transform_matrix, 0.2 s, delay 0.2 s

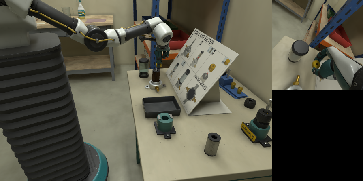R 631 -140 87, 0 0 -100, 54 84 0, 25, tips 15 26 124, 24 66 125, 6 66 125, -10 42 56, -22 42 51. Base. Camera 109 -951 491, 36 78 -52, 90 -43 -2
matrix: -0.839 0.544 0.002 0.631 0.544 0.839 0.000 -0.140 -0.002 0.001 -1.000 0.087; gripper: 0.025; thumb: 0.015 0.026 0.124; index: 0.024 0.066 0.125; middle: 0.006 0.066 0.125; ring: -0.010 0.042 0.056; little: -0.022 0.042 0.051
base: 0.000 0.000 0.000

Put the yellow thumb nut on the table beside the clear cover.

matrix: -0.733 0.681 -0.002 0.643 0.681 0.733 0.002 -0.123 0.003 0.001 -1.000 0.039; gripper: 0.010; thumb: 0.016 0.043 0.120; index: 0.022 0.058 0.123; middle: 0.006 0.058 0.123; ring: -0.011 0.043 0.056
